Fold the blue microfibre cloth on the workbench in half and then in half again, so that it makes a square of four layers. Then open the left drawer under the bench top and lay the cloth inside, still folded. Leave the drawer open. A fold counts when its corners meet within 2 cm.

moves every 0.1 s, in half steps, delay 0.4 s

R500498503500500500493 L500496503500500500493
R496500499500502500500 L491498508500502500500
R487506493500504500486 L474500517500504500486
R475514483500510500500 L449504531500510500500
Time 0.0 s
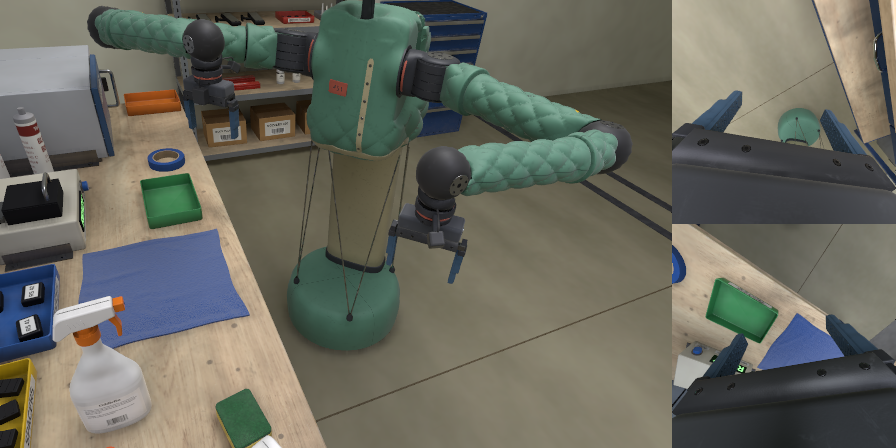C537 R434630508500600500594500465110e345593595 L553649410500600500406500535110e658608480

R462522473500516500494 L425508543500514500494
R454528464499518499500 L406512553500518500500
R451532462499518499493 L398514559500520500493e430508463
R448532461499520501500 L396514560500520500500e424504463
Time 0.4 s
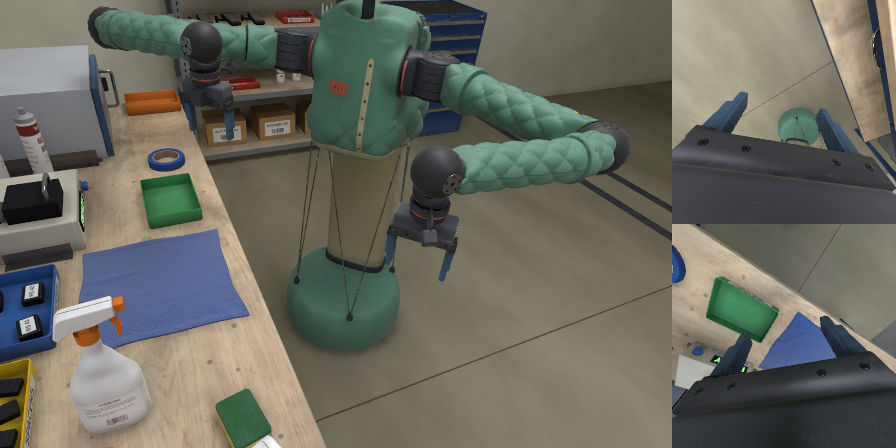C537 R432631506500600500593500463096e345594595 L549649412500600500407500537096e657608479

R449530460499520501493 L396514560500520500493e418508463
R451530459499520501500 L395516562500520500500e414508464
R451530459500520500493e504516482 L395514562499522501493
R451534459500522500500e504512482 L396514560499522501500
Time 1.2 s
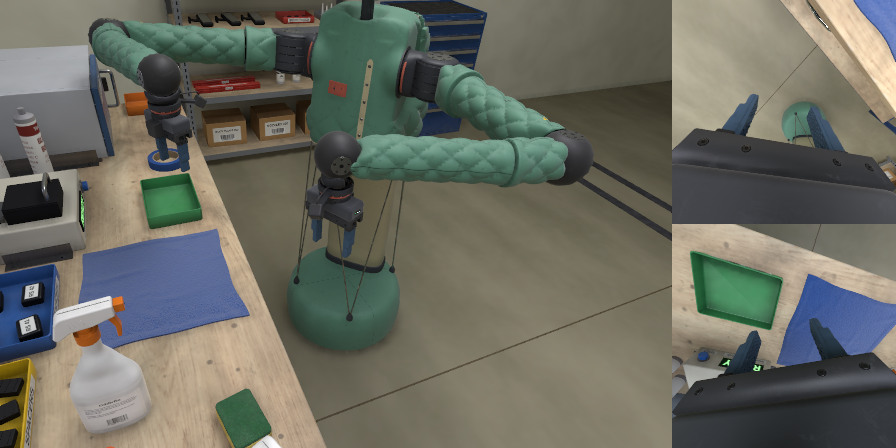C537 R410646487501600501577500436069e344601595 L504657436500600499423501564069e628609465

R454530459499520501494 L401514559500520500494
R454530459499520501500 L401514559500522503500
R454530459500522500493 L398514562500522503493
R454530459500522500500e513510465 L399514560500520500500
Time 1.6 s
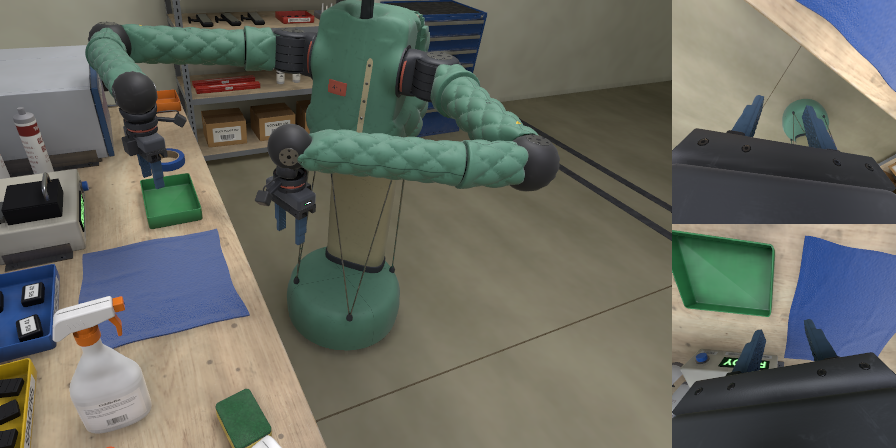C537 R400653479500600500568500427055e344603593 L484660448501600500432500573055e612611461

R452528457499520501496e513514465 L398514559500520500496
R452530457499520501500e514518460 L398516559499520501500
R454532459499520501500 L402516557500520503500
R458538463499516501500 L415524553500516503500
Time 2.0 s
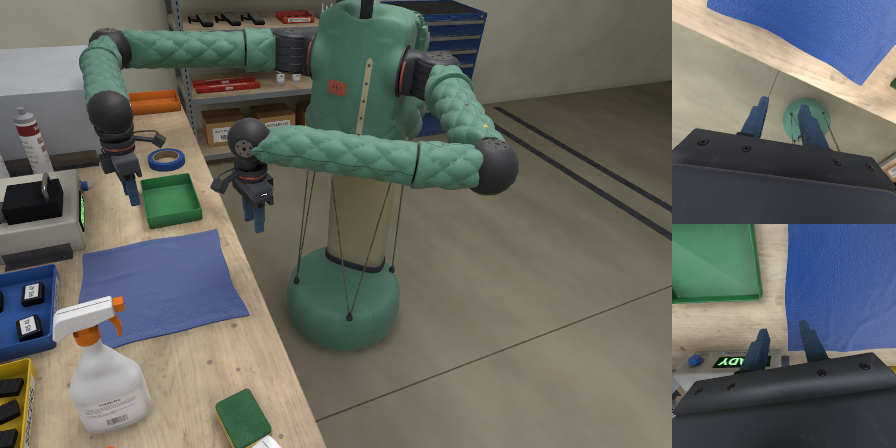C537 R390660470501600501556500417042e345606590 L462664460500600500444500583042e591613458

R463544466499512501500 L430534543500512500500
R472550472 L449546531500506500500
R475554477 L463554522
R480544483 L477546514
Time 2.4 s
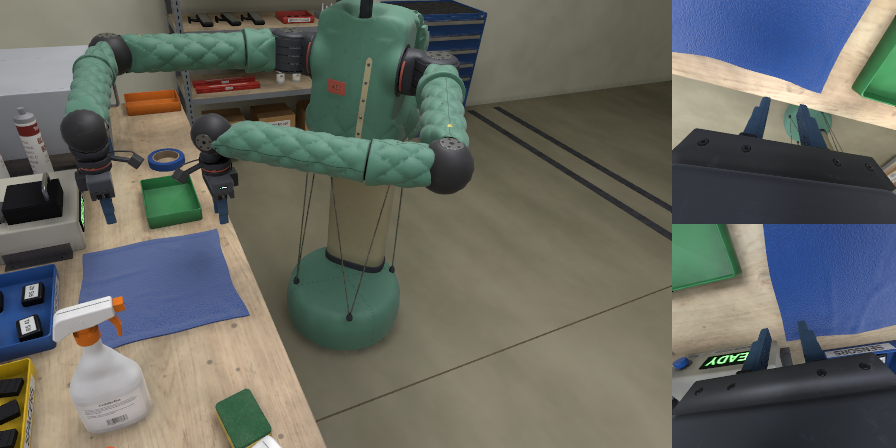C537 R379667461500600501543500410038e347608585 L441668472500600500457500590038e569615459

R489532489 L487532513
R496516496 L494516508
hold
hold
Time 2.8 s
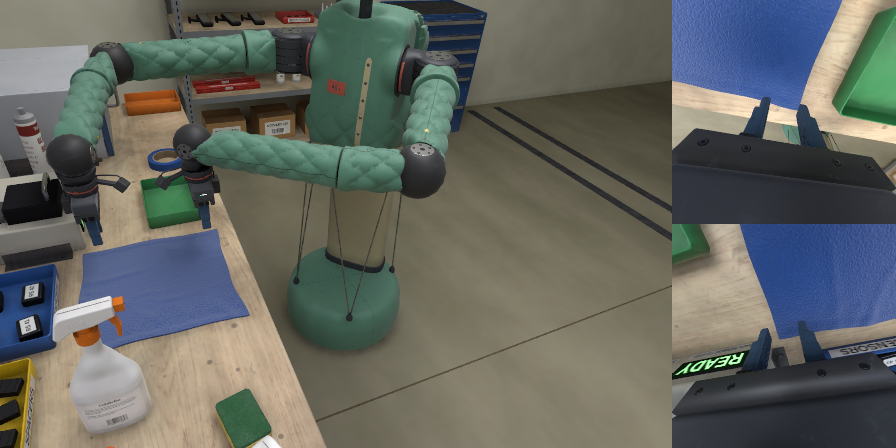C537 R372680455500600500540500408038e349614580 L429680478501600500460500592038e555621462

hold
hold
R503498500
hold
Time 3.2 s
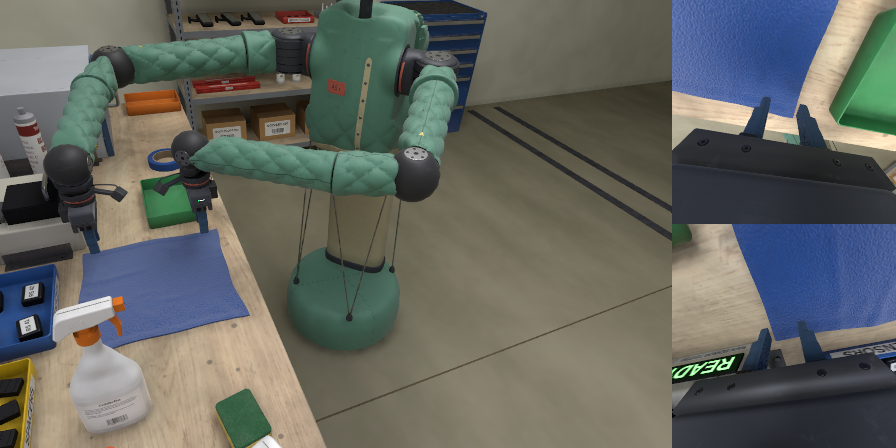C537 R371682454500600500540500408038e349615579 L428682479500600500460500592038e554623463

R504494501 L504494501
hold
R504494501
R504496501
hold
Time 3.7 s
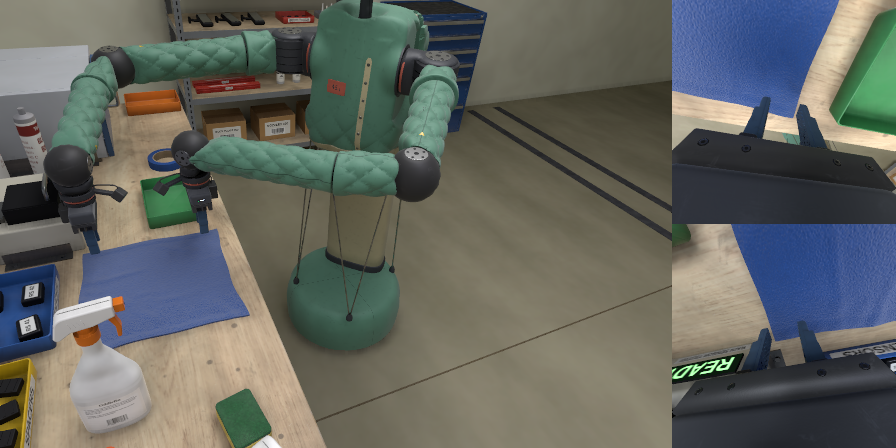C537 R371682454500600500540500408038e350615579 L428682478500600500460500592038e554623463

hold
R503504500 L504506501
R504514501 L503516500
R504526501500502500500 L503526500499502501500
R503530500 L503530500
R503532503 L503528500
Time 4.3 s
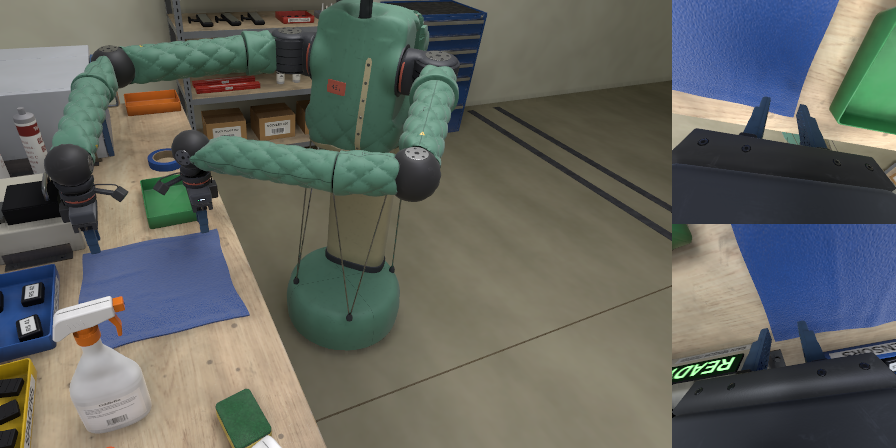C537 R371682454500600500540500408038e350615579 L428682478500600500460500592038e554623462

R501524501 L500524500
R501514501 L500514500
R504506501 L503506503
R504504501 L503502503
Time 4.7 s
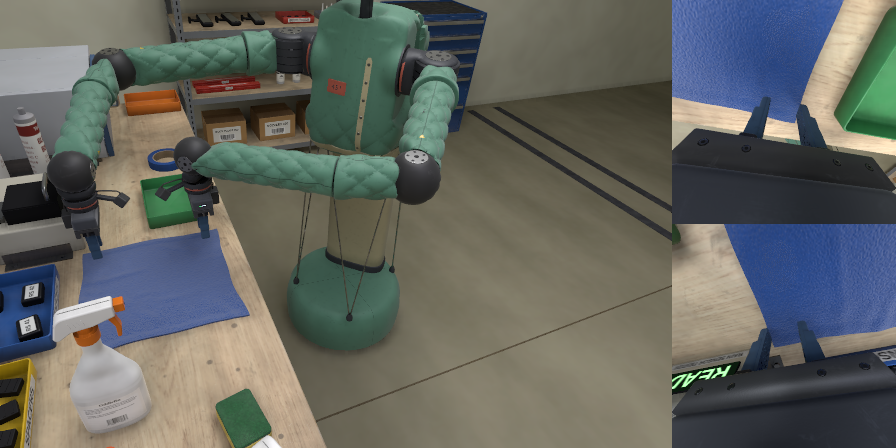C537 R372688454500600500539500408038e350618579 L429688478500600500461500592038e554626463

R504504501 L503504503
R504504501
L503504500
R504504499 L504504499
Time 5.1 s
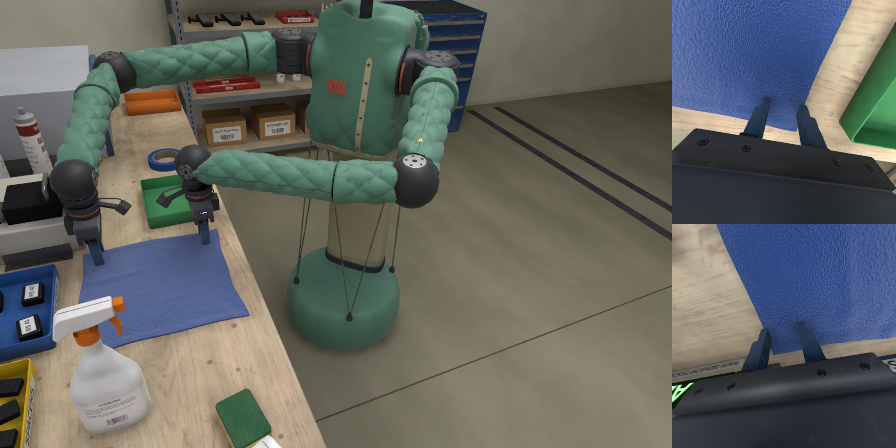C537 R371691454500600500539500408038e350619578 L428691478500600500461500592038e554627463

R506504497500500500492 L506504497500500500492
R506504494 L507504493
R507504493500500500490 L506504492500500500490
R507504493500500500490 L506504492500500500490
R506504494500500500490 L507504493500500500490
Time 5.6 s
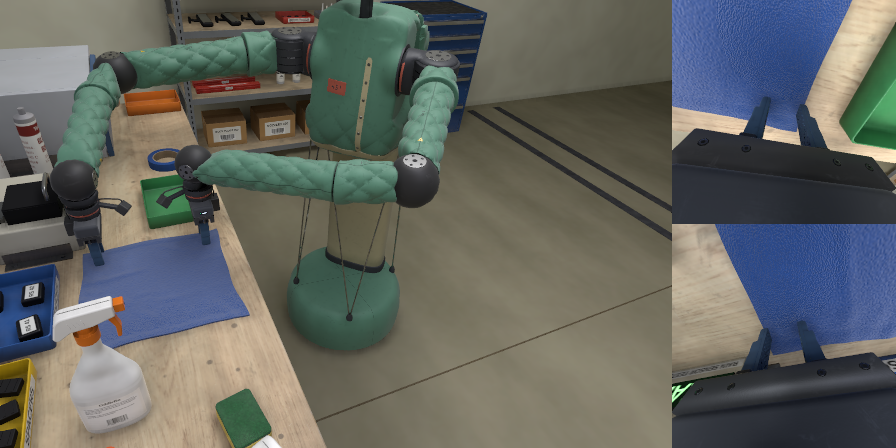C537 R371691453500600500539500408038e350619578 L428691478500600499461500592038e554627463

R506504494 L507504493
R507504496501500499491 L507502493500500500491
R507504493500500500491 L507504493500500500491
R507504493500500500495 L507504493500500500495
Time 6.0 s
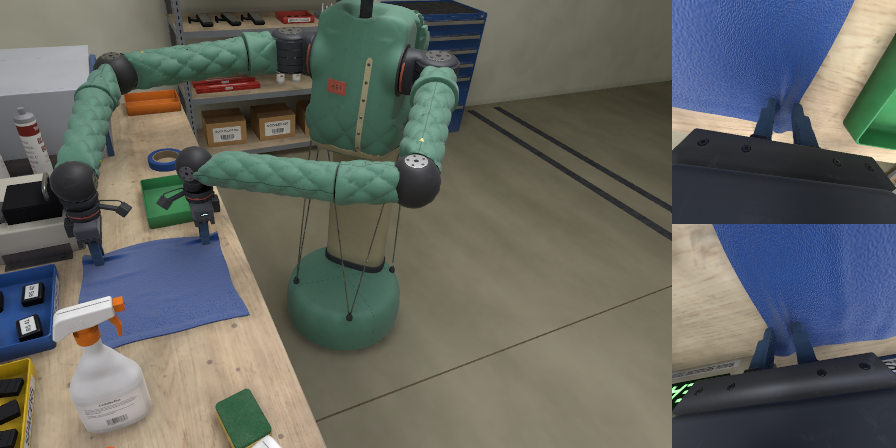C537 R372691452500600500539500408018e351620576 L429691476499600500461500592018e555627463

R506504497500500500495 L507504496500500500495
L506504497
hold
hold
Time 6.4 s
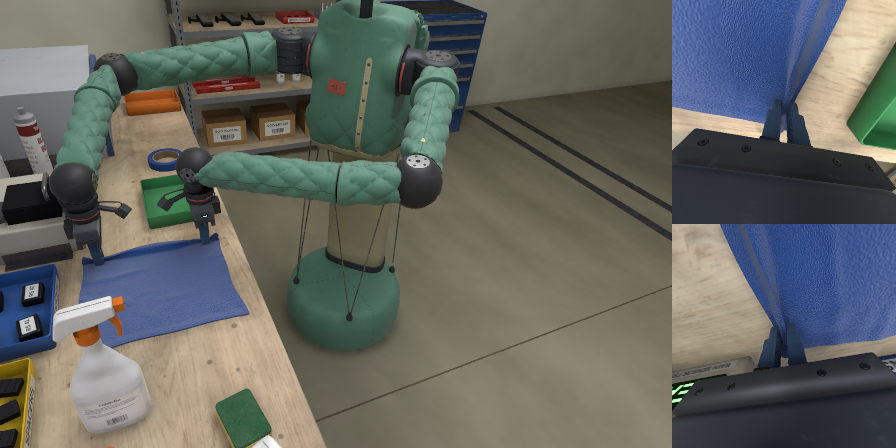C537 R373691450500600500539500408008e352620575 L430691475499600500461500592008e556627463

hold
R506494497 L507492496
R510482490 L510480490
R513460482 L514462480500498497500
R517438475 L517442475
R521428468 L520432469
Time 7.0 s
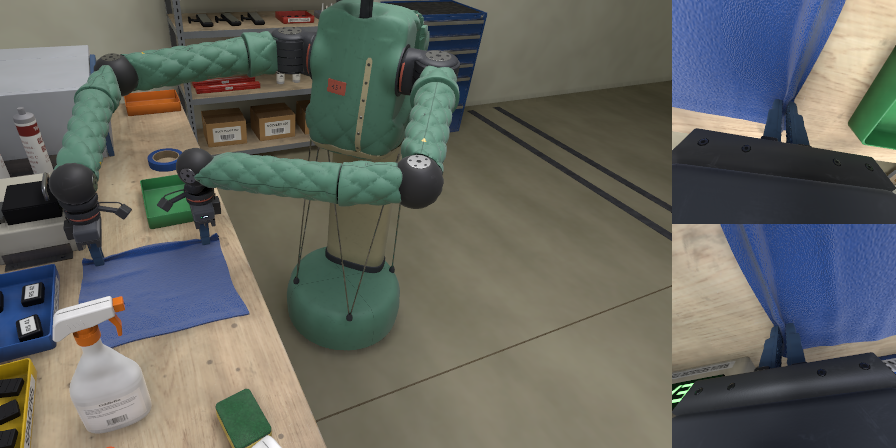C537 R373691450500600500539500408008e352620574 L430691474499600500461500592008e556627462

R526430461 L524430462
R529436449501498501500 L530436448
R534442435 L533444437
R541456422 L539456425
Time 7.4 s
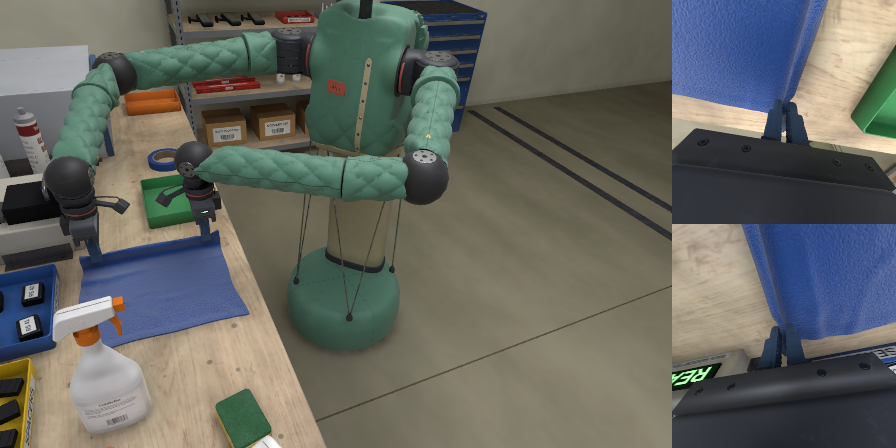C537 R376681444501600500539500408008e354616570 L433681469500600500460500592008e559621461

R542472420 L541474422
R544490420 L544492420
R541510422 L543510424
R541530425 L541528425
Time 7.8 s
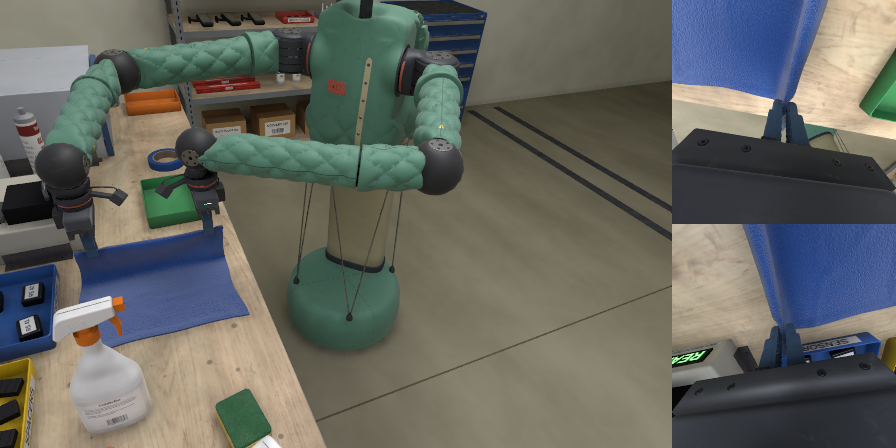C537 R381670433500600501540501408008e360612561 L438670458500600500460500592008e564616460

R536542434 L537542435
R533550442 L533548442
R529550449 L529548449
R524544459 L523544461
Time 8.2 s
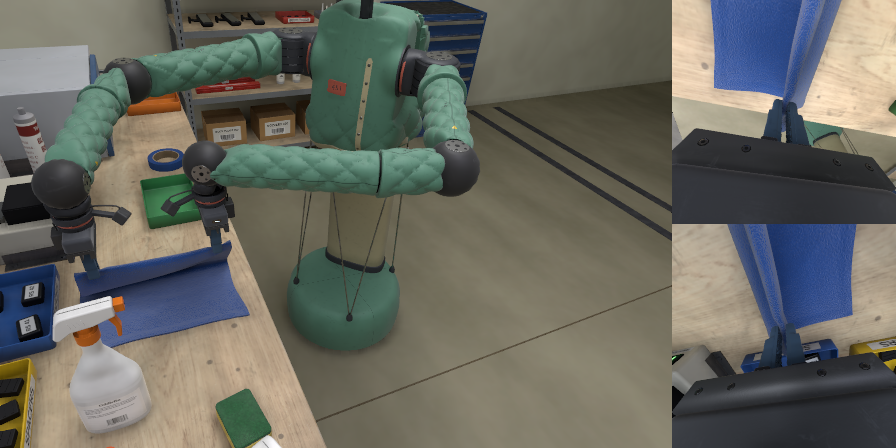C537 R390670416500600501540501408008e373611544 L447670441500600500460500592008e572615459

R520542469 L521540468
R514530480 L516530479
R510518487 L511518486
R506506494 L504506496
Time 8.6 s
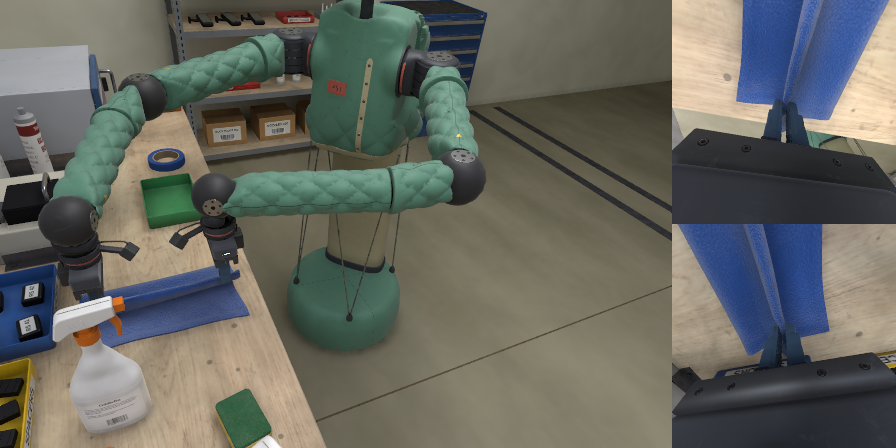C537 R396681403500600501540501408008e386616532 L453681428501600500460500592008e576620459

L503500500
hold
hold
hold
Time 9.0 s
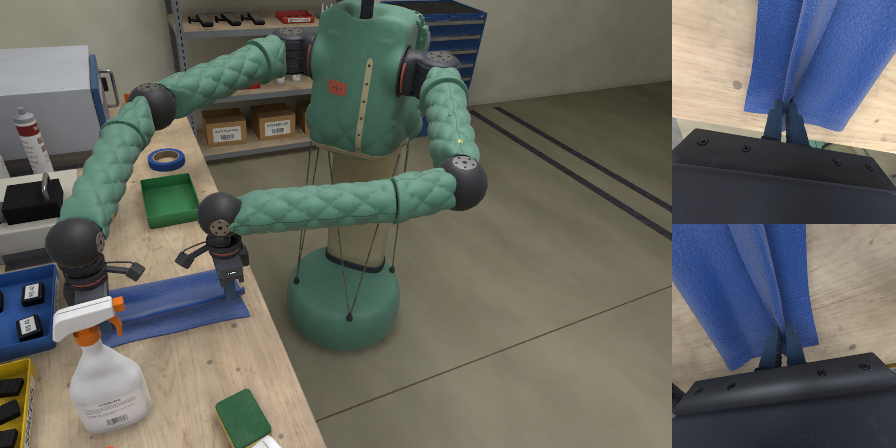C537 R399688398500600501540501408008e394621526 L456687424500600500460500592008e578623459

hold
L500498503
L499496504
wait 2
L501498501
hold
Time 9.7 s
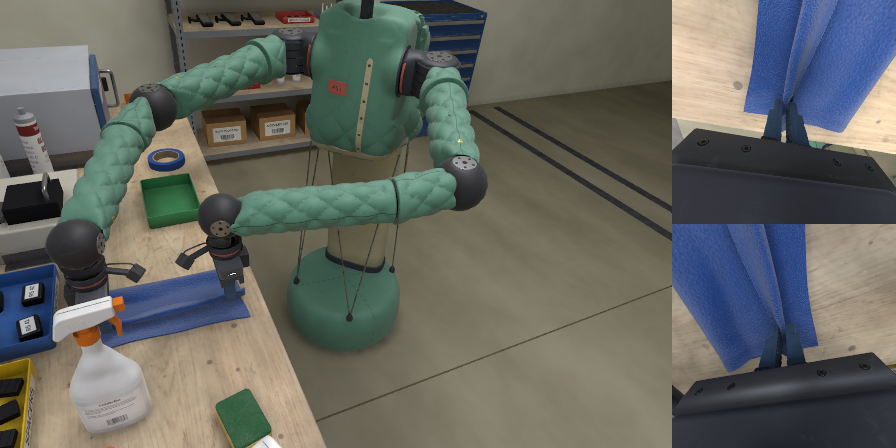C537 R399688398500600501540500408008e394621526 L456687424500600500460500592008e578623459

R503496500 L503498500
R504496496 L506496494
R507496493 L507496490
R509496492 L507496490
R507496493499500501524 L507496493500500500524
R507494496 L506494494
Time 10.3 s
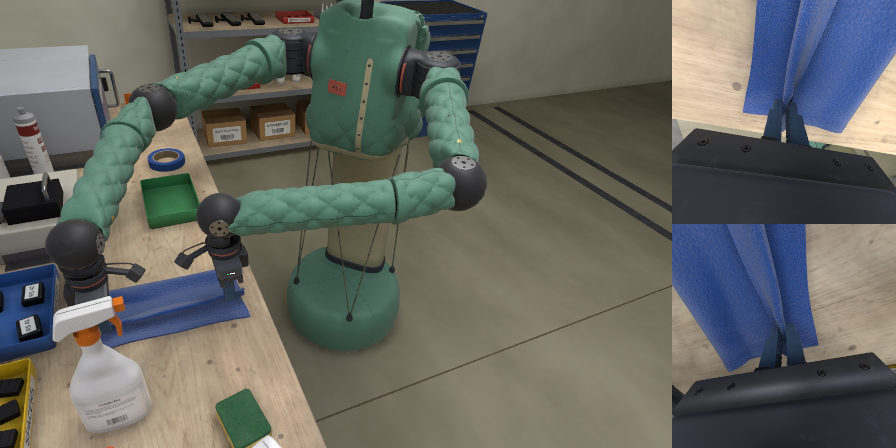C537 R399688398500600501540500408008e394621526 L455687424501600500460500592008e577623459

R506492497 L504492496
R504490499 L503492497
R503486500 L503486497
R503476500 L503476500
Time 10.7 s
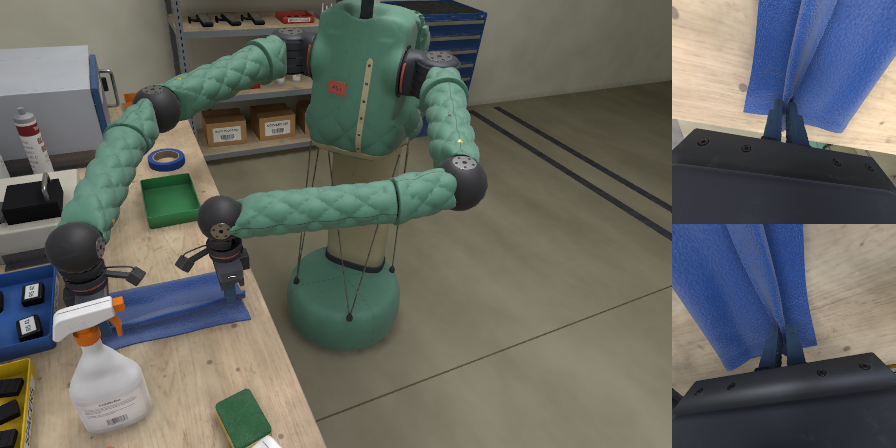C537 R400688396500600500540500408014e397621524 L456687422500600500460500592008e578623459

R501462504500502500504 L506462503501498501504
R500446506500508500500 L508450506503494506500
R496446510500520500506 L523452511506484514500
R493458516500534500500 L542466517510472527500
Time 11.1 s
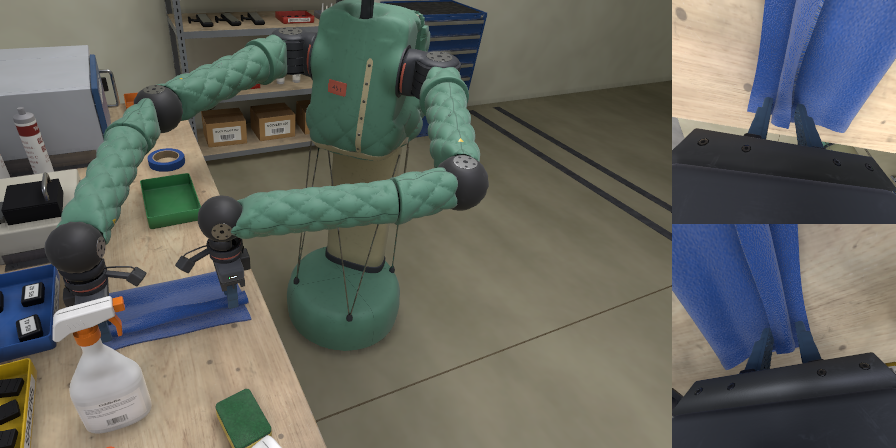C537 R400686395500600500540500408032e398619523 L457686420501600500460500592032e578622459

R490476521500550500503 L564486519515460538500
R489486523500558500500 L572496522518452547500
R487492524500564500500 L579502523519448551504
R483494525500564500500 L578500525521448550500
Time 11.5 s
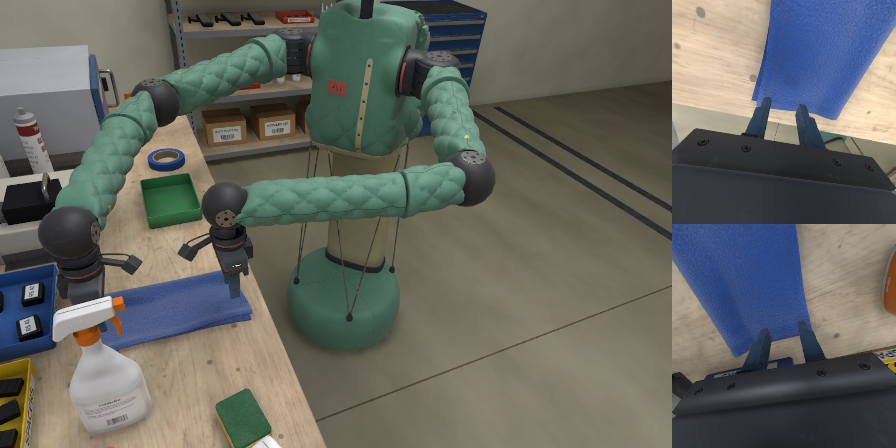C537 R400678395500600500534500406038e397616524 L459677422496600502455496589036e583620459

R484494524499562499500 L573504520521448550500
R484496524499562499500 L568514515519448551500
R489500520500560500503 L554534506519448551500
R491506511500556500500 L538558493520448548500
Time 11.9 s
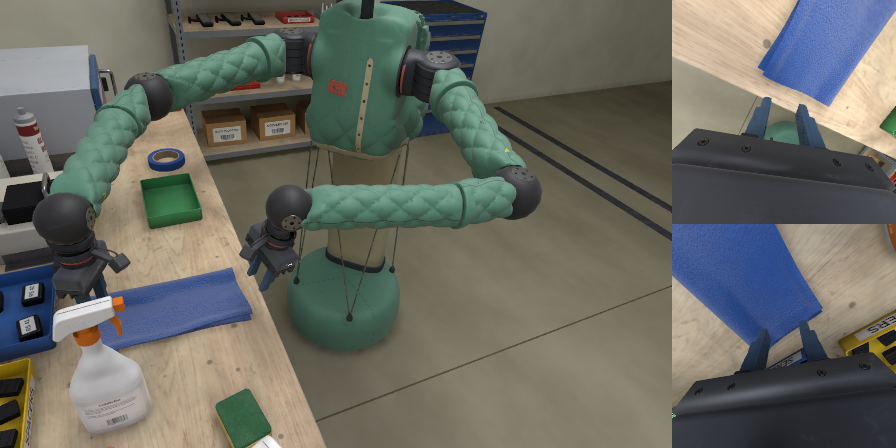C537 R397675400500600500493500400041e391614528 L473676426463593506434470569036e614631462

R494512506500554500500 L526580480520450548500e558580553
R497514503500552500500e526512480 L520594472518448550500
R499514504500550500500 L517594472517450548500
R499508504500546500500 L516588473515454544500e511592548
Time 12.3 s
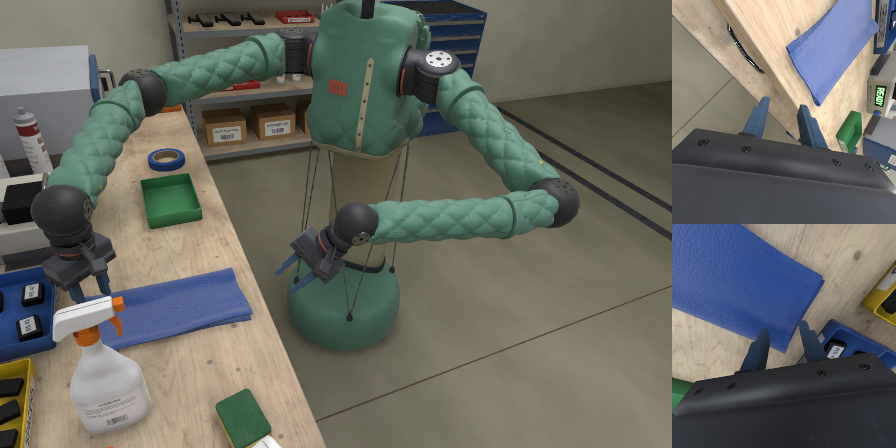C537 R394674404500600500450500413042e386614532 L487679428432573498431437536040e642644475

R499508504500538500500 L511572480512460538500e497596548
R499506504499528499500 L509554489510470530500e486604551
R499504504499518499500 L506538494506480520500
R499498504500508500500 L503518497503490509500
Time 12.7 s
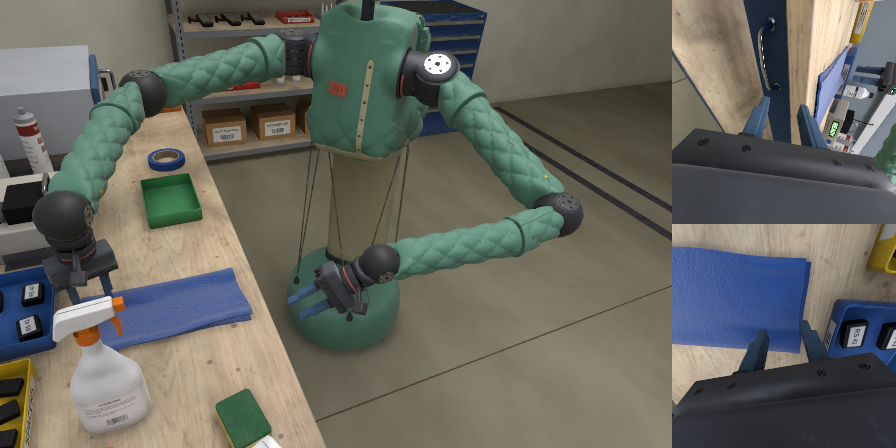C537 R393678404500600500419500442044e386615532 L492700422415545475453412500040e655664489

L499504501500496503500
R500498503
hold
R500500503
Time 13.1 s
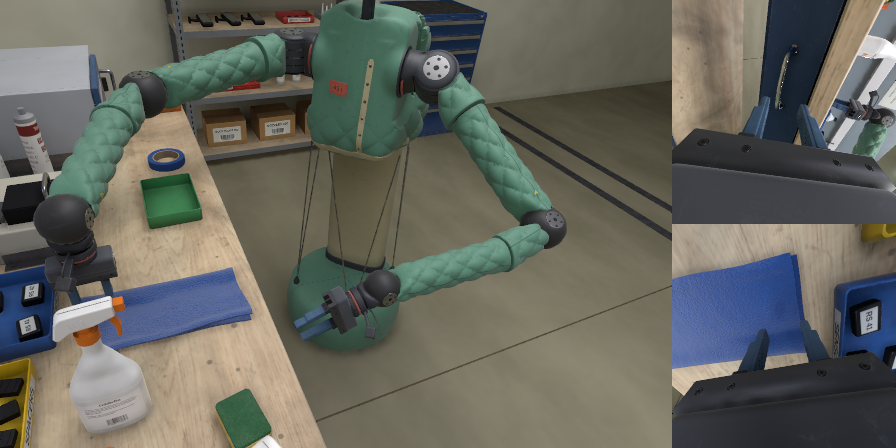C537 R393679404500600500409500458044e386616532 L494710419413532461471405487040e654681498

R501510501
R500524500500498500500 L500498503
R501534499500496500500 L500498503
R501538499500496500500
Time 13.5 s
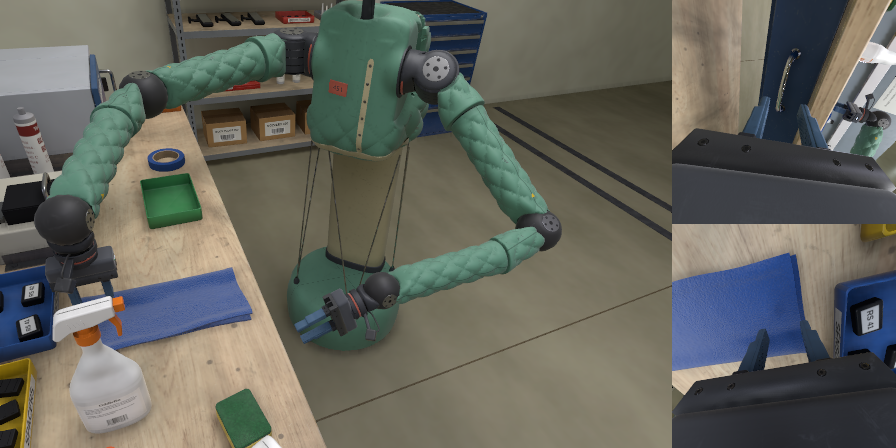C537 R393680404500600500409500458044e386616532 L494710419414531461472405487040e654682499

R503532500499496499500
R501522501
R501512501499498501500
R500508503499500501497 L499496504
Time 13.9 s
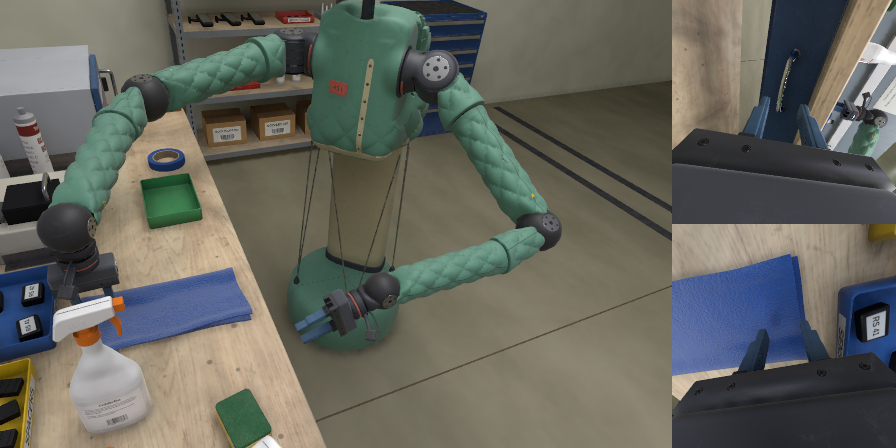C537 R394684403500600500410500457044e387618531 L495711419414531460472405487040e654682499

R500506503500500500500
hold
hold
R501506504
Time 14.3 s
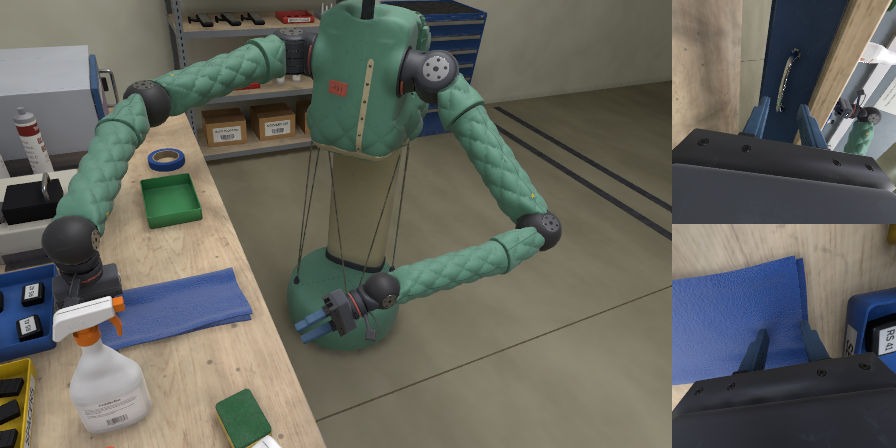C537 R394690403500600500411500455044e388621531 L494710419414531460472405487040e654682499

R503506506
R507504507500500500495
R510506507
R510506507500500500490
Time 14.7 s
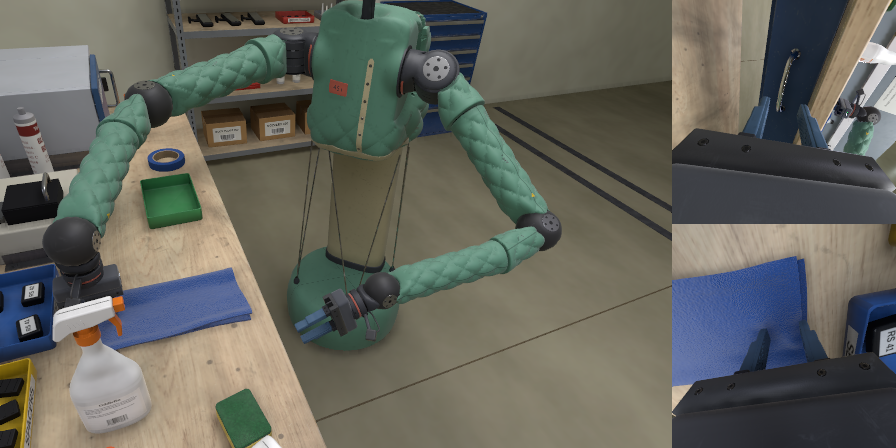C537 R394690403500600500411500455042e389621530 L494710419414531460472405487040e654682499

R508504509
R507504507500500500490
R508506509500500500490
R508506509500500500494
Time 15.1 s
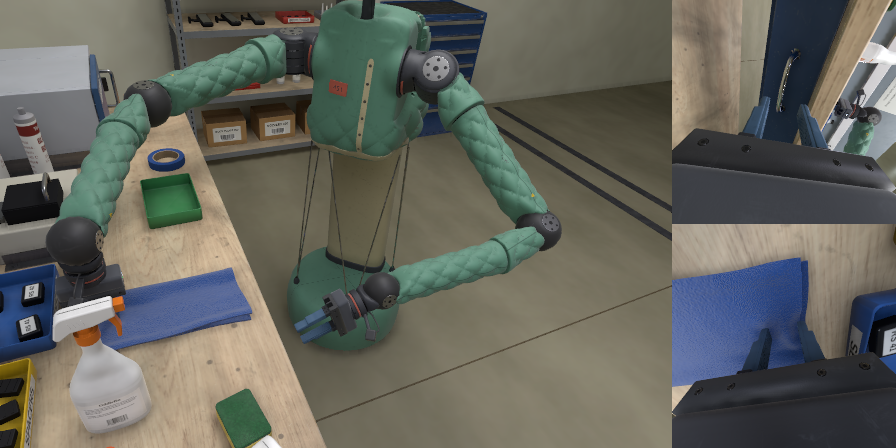C537 R396690403500600500411500455031e388621531 L494710419414531460472405487040e654682499

R508504509
R506504509501500499492
R504506507501500499492
R501506504499500499495
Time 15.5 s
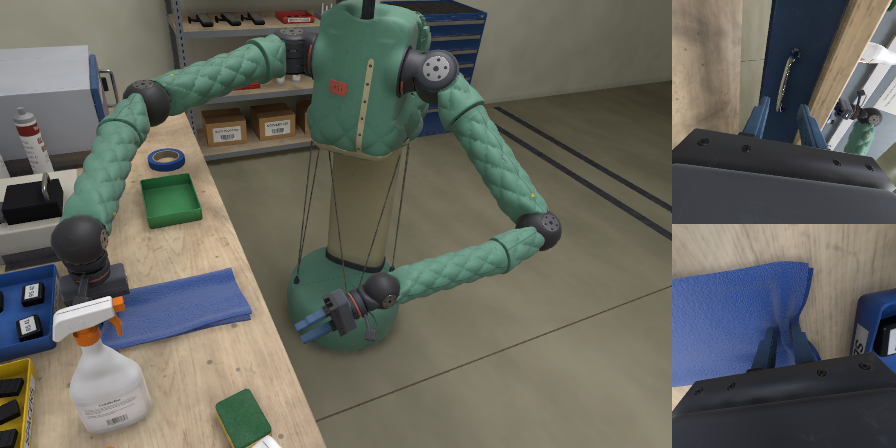C537 R397690404499600500411499455017e387621531 L494710419414531460472405487040e654682499

R501504504499500499495
R500506506500500500495
R500506506500500500495
R500504506500500500495
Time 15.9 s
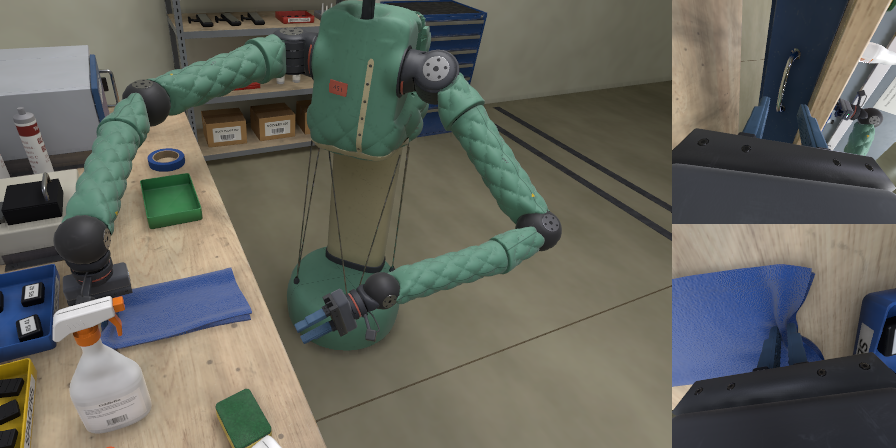C537 R398690405500600500411500455010e387621531 L494710419414531461472405487040e654682499

hold
hold
R504490507
R511482509500500503500
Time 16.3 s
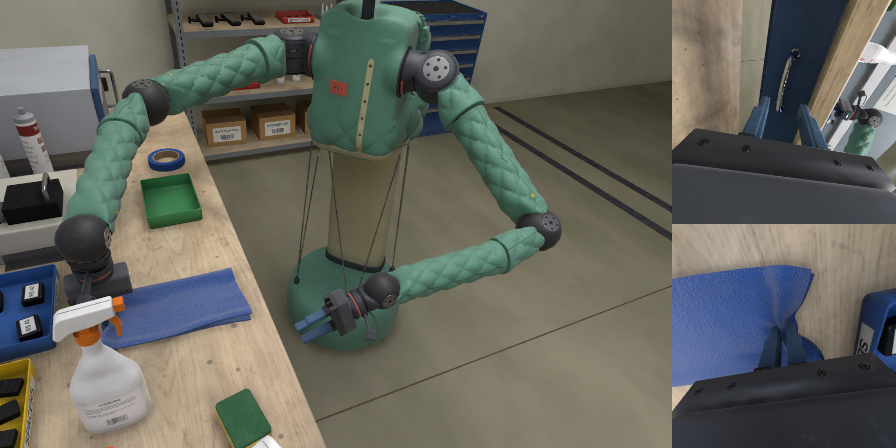C537 R398690405500600499411499455009e387621532 L494710419414531460472405487040e654682499

R520466511499502504500
R528446514499504507500
R535432519496504513500
R544432521494504517500
R552436524490504521500
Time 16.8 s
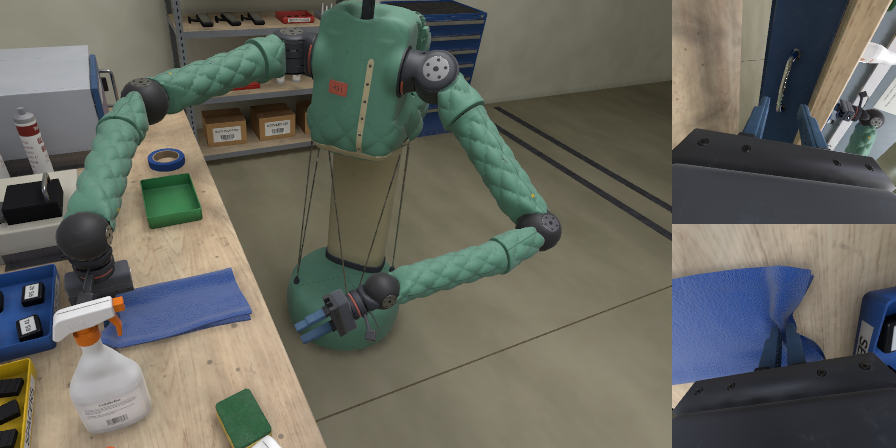C537 R399689405498600499411498455008e385619533 L494711419414531461472405487040e654682499

R563442527487506527500
R571458532486508534500
R575470533484508538500
R578490533483508539500
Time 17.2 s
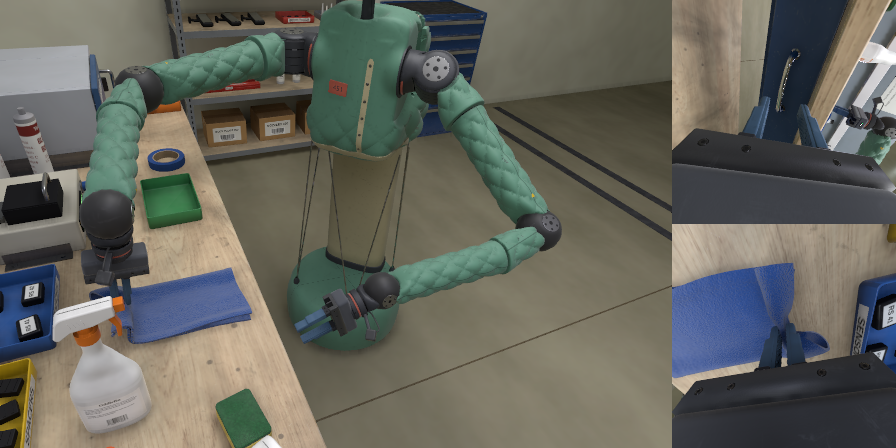C537 R406677408490599496410489458008e383612535 L494710419414531460472405487040e654682499

R578506533481508538500
R572526533483508534500
R563538530483508528500
R562546529484506524500
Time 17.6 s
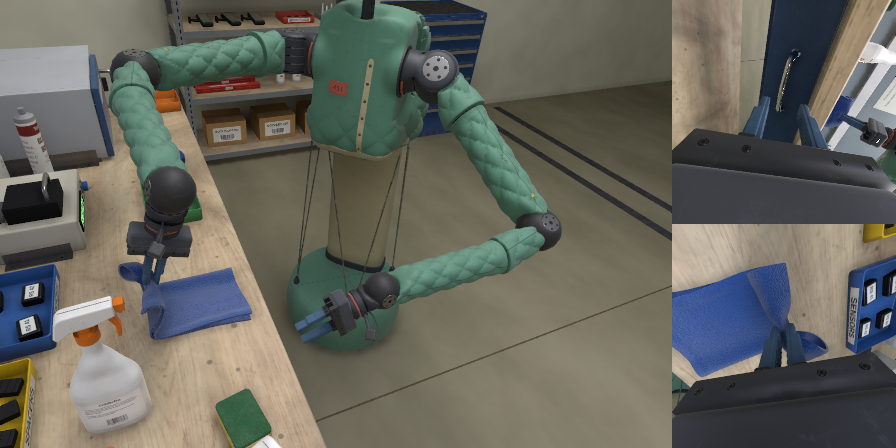C537 R423668415464592485415461466008e384601534 L494710419414531461472405487040e654682499

R556544526487506518500
R548542523491506511500
R538538519493506507500
R527528516496504504500
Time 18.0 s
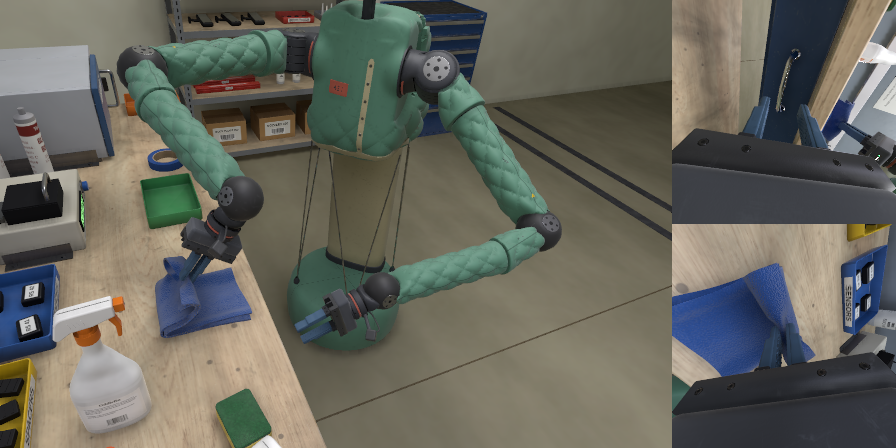C537 R438674421442578477425438477008e392601528 L494710419414531461472405487040e654682499

R517516511497502503500
R507506507
hold
R500496503
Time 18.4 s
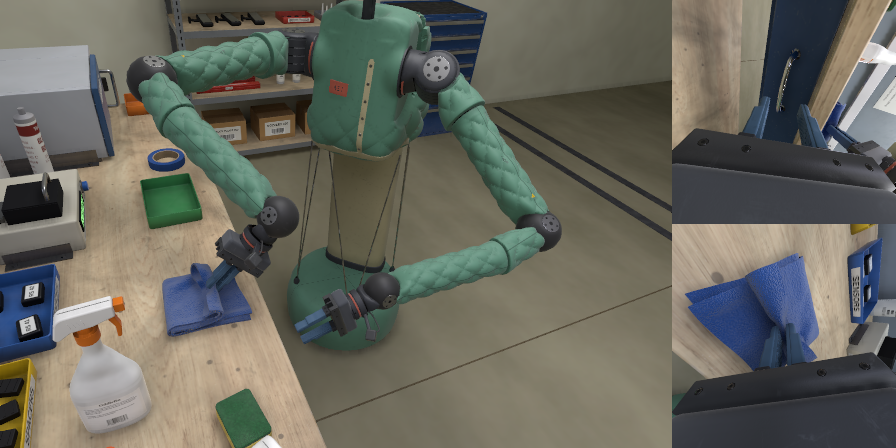C537 R448683425435572474430431484008e397605524 L495710419414531460472405487040e654682499

R500496503
hold
hold
hold
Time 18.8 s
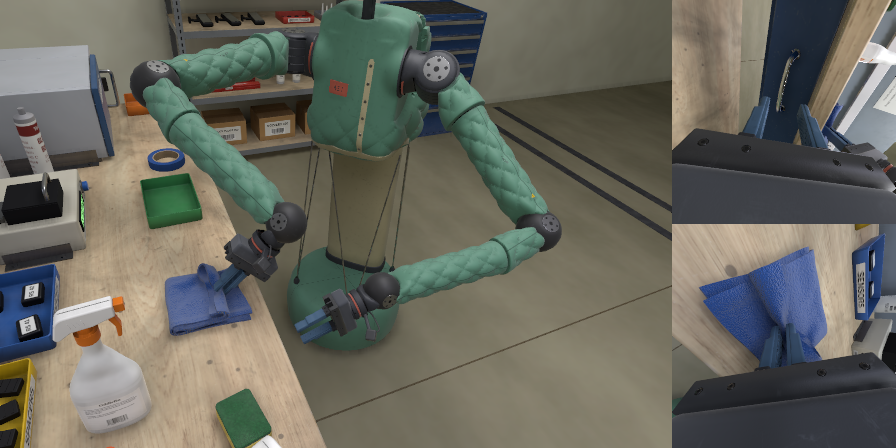C537 R449685426434571474430430485008e398606523 L494710419414531460472405487040e654682499

R494496506
hold
hold
hold
hold
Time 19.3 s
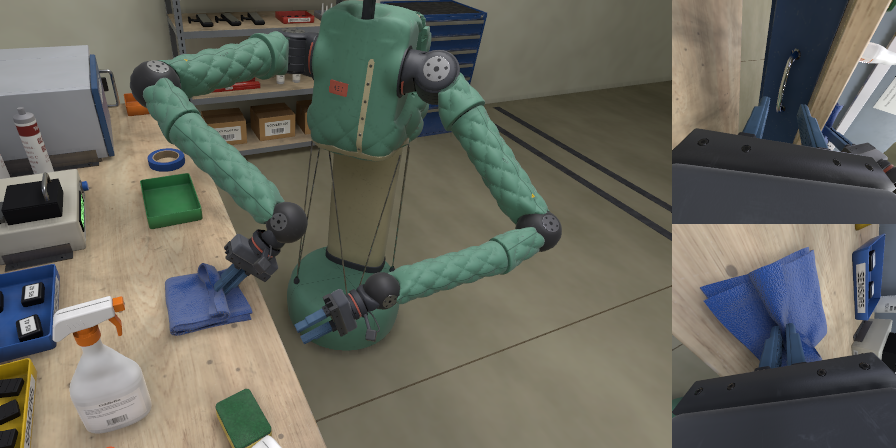C537 R449685426434571474430430485008e398606524 L494710419414531460472405487040e654682499

hold
R503496506
R507496507
R513496507
R516498507
R513498507
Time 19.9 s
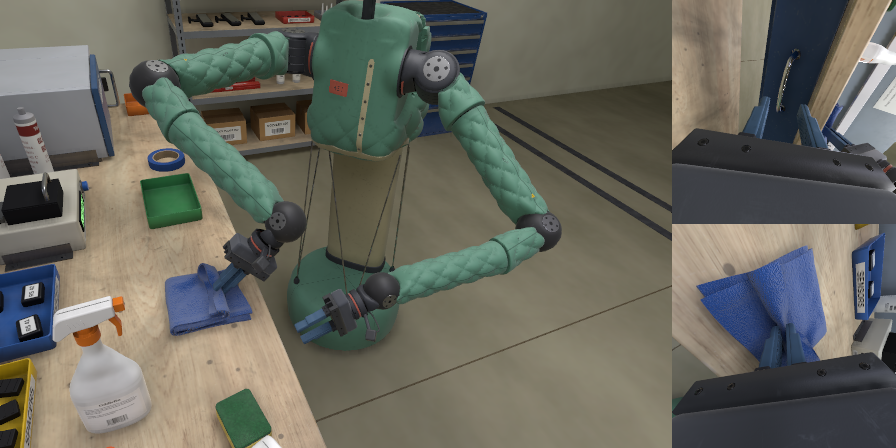C537 R449685426434571474430430485008e398606524 L494710419414531461472405487040e654682499

R510496507499500499524
R506494506
R504492504500500500500
R504490504
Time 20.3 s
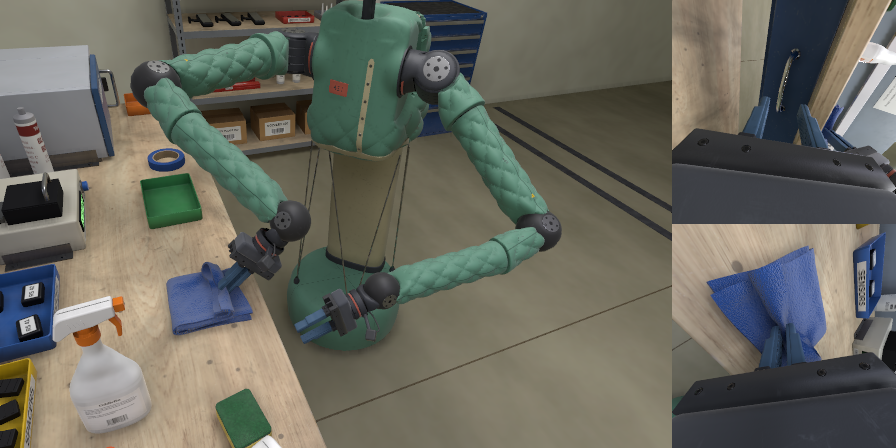C537 R452685427434571474430430485008e399606523 L494710419414531460472405487040e654682499

R504488504
R508484506 L490500501
R515476510500500500506 L479506501
R524462513500500497500 L465512498
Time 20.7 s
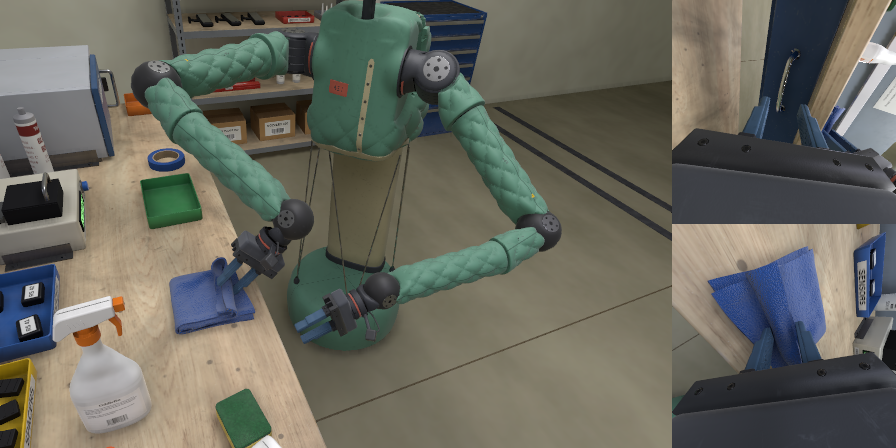C537 R453684428434571474430430485032e399606523 L494710419414531460472405487040e654682499

R528452514503500494504 L455518494
R516454507507498484500 L449518491
R494466494513496470500 L451516490
R469480483519494459500 L455514488
